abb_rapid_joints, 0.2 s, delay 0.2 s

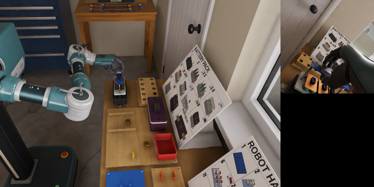R joints 71 5 -90 110 1 -103 89, 518 159 128, 54 0 -84, 84 4 54, 24, tips 15 27 124, 24 66 125, 6 66 125, -10 43 56, -22 42 51. Torso joints 600. Camera 563 -749 758, 6 75 -65, 100 -6 2
MoveAbsJ [70.7,5.0,-90.3,109.5,1.0,-103.1,88.9], vmax, fine, tool0;
g_MoveTo 24.0;
Set_thumb [14.7,27.3,124.1];
Set_index [23.8,66.1,125.0];
Set_middle [5.9,66.3,125.1];
Set_ring [-10.1,43.0,56.1];
Set_little [-21.7,41.6,50.8];
Set_torso [599.7];

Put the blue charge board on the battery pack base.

MoveAbsJ [70.2,4.4,-90.8,109.0,0.1,-104.1,89.4], vmax, fine, tool0;
g_MoveTo 9.5;
Set_thumb [15.8,37.3,121.5];
Set_index [23.5,61.0,123.4];
Set_middle [6.3,61.5,123.7];
Set_ring [-10.3,43.3,56.0];
Set_little [-21.4,41.5,50.8];
